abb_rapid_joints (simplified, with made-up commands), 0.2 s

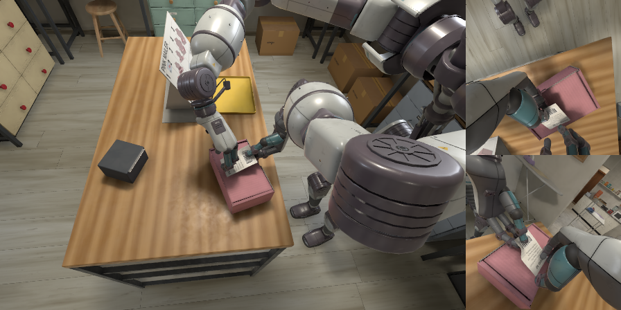R joints 120 47 -109 102 -55 55 113, 644 -111 937, 0 0 -100, -27 96 0, 40, tips 21 28 153, 30 88 155, 6 88 154. L joints 125 7 -116 124 -121 81 129, 546 -99 932, 91 7 -41, 41 3 91, 0, tips 22 -48 153, 30 -63 154, 6 -63 154. Torso joints 460. Base. Camera 774 295 1574, -21 -52 -83, -96 29 6
T_ROB_R: MoveAbsJ [120.0,47.0,-109.2,101.6,-54.7,54.6,112.5], v10, fine, tool0;
T_ROB_R: g_MoveTo 39.7;
T_ROB_R: Set_thumb [20.9,28.0,153.5];
T_ROB_R: Set_index [29.9,88.2,154.6];
T_ROB_R: Set_middle [5.6,88.0,154.1];
T_ROB_L: MoveAbsJ [124.7,6.7,-116.5,124.5,-121.3,80.8,129.4], v10, fine, tool0;
T_ROB_L: g_MoveTo 0.0;
T_ROB_L: Set_thumb [21.7,-48.0,152.8];
T_ROB_L: Set_index [29.7,-63.0,154.4];
T_ROB_L: Set_middle [6.1,-63.1,154.4];
Set_torso [460.2];
Set_base [0.0,0.0,0.0];

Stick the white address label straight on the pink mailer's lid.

T_ROB_R: MoveAbsJ [119.4,45.6,-108.9,101.8,-54.9,54.8,111.6], v100, fine, tool0;
T_ROB_R: g_MoveTo 39.9;
T_ROB_R: Set_thumb [21.1,27.6,153.5];
T_ROB_R: Set_index [29.8,88.5,154.5];
T_ROB_R: Set_middle [5.6,88.1,154.1];
T_ROB_L: MoveAbsJ [124.7,6.6,-116.5,124.4,-121.4,80.8,129.4], v10, fine, tool0;
T_ROB_L: Set_thumb [21.8,-59.3,149.0];
T_ROB_L: Set_index [29.2,-55.4,151.5];
T_ROB_L: Set_middle [6.6,-57.1,151.4];
